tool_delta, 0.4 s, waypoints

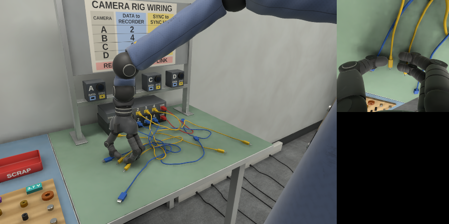R -163 490 712, -3 99 -16, 91 -4 -41, 22, tips 0 -23 158, 15 22 160, -15 21 159. Base. Camera 1296, 1 38 93, 100 -2 0

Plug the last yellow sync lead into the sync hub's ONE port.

R500500499500500500498t500503500i500498500m500498500 B500500500
